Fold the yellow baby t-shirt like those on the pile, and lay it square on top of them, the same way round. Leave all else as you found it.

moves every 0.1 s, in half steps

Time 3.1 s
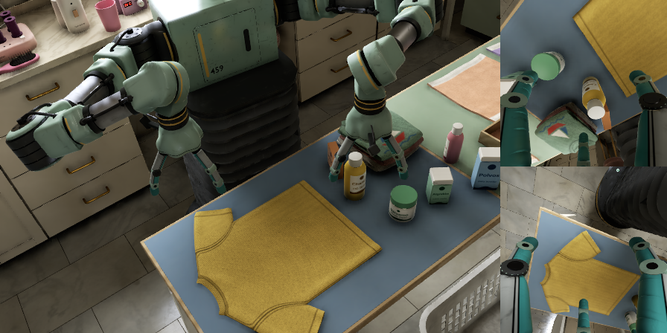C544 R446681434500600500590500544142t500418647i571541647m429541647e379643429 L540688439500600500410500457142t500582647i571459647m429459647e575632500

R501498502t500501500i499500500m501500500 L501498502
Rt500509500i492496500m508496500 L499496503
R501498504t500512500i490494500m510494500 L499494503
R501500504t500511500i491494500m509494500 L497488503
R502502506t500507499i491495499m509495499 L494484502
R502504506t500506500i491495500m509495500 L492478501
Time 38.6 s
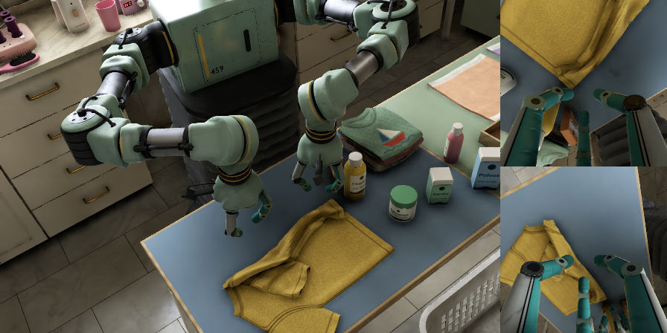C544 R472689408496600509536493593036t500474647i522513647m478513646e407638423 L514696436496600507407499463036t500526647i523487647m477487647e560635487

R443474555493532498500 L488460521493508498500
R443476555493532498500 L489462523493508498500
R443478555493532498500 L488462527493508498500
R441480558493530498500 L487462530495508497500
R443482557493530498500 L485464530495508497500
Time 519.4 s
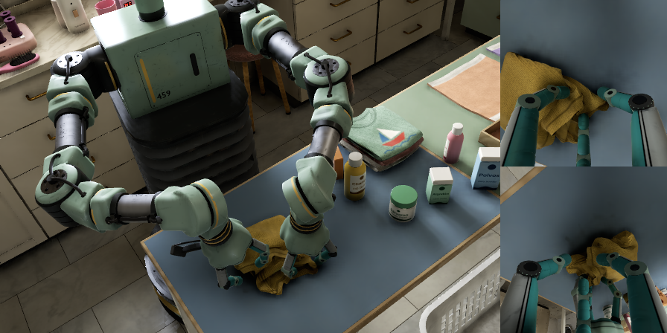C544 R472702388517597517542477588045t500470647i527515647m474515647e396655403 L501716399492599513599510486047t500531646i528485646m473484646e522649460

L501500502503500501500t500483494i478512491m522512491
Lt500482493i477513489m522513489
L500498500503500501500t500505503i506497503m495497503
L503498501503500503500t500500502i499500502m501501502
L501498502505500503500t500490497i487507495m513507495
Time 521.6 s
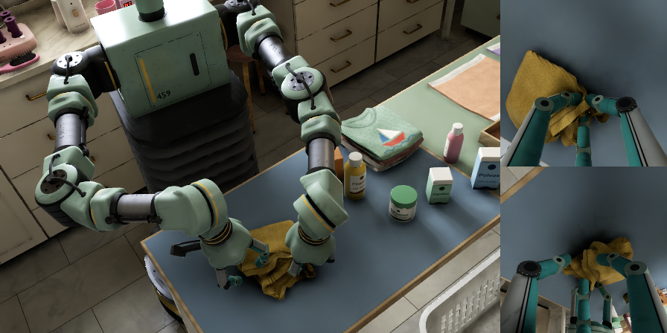C544 R472702388517597517542477588045t500470647i527515647m474515647e396655403 L502716398485596523598518488005t500511643i510495643m492495642e510651455

hold
hold
hold
L499502504
hold
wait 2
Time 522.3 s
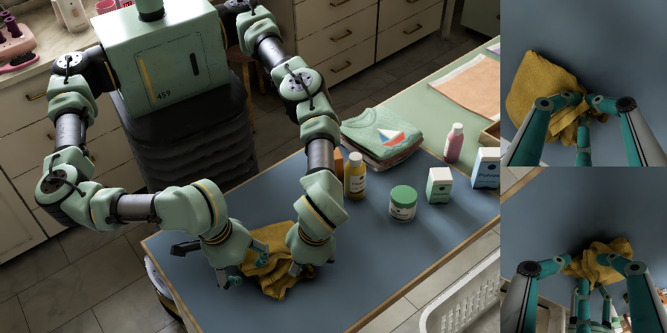C544 R472702388517597517542477588045t500470647i527515647m474515647e396655403 L502716397485596523598518488005t500511643i510495643m492495642e510652454

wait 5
L500498506497502503500
L501494508494502506500
L501490508489502510500
L501486510485502513500
L501482510482504516500
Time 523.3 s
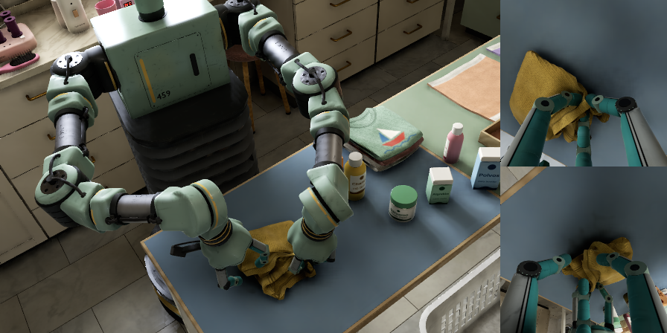C544 R472702388517597517542477588045t500470647i527515647m474515647e396655403 L502715398480596518596523485005t500511643i510495643m492496642e516651457

L501478510480504517500i476513482
L501476510481504519500
L501476510481504519500
L501478510481504519500m524513482
L501480510480504517500
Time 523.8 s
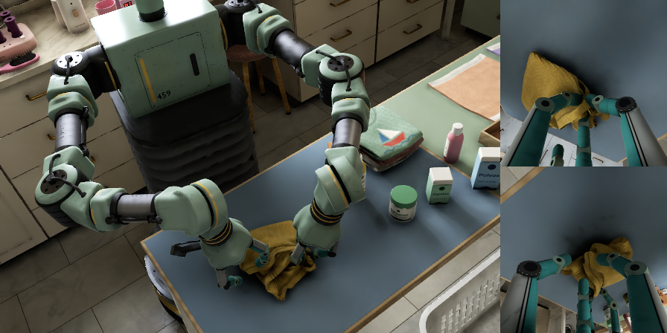C544 R472702388517597517542477588045t500470647i527515647m474515647e396655403 L502711399469595506592532479005t500511643i510495643m492496643e529651465

L501482510484502516500
L501484508487502513500
L500490506492500509500
hold
hold
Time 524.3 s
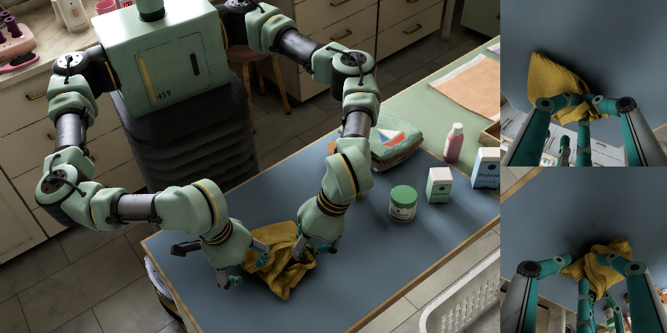C544 R472702388517597517542477588045t500470647i527515647m474515647e396655403 L502709399462593500590537476005t500511643i510495643m491496643e535653469

L499496503
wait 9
R501498504t500496500i503501500m497502500 L499498504498502501500
R503496503 L499500504495502504500
R509496503 L499500504492500507500
R511494503 L501502504491500509500
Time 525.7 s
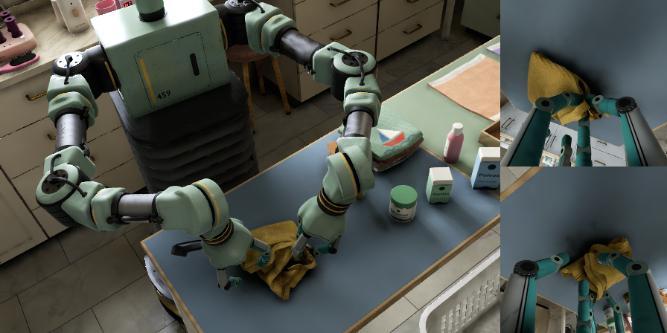C544 R473702389517597517542477588051t500466647i529516647m471517647e397655403 L502710399461592498589538474005t500511643i509495643m491496643e536653470

R516494503499502503500 L499502504489500512500
R518494503499504504500 L500502506490500514500
R518496504499504509500 L500502506488500515500
R518500504499506509500 L502502506488500515500
R518504504499506509500 L501502504488500515500
